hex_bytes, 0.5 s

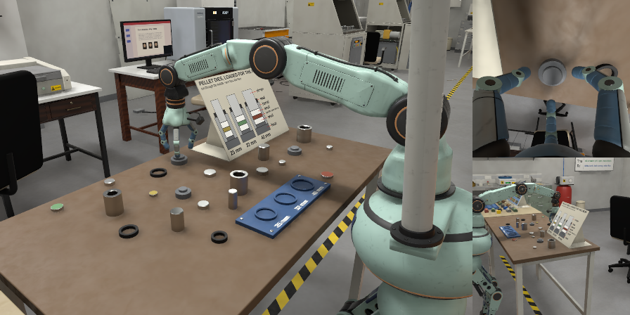R -197 459 1156, -2 100 4, -82 1 -57, 75, tips 0 -45 146, 40 23 147, -40 23 147. Base. Camera 511, 0 39 92, 100 0 0

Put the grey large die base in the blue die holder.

8107F98AD80080080077D800800800800800800800800800800800800
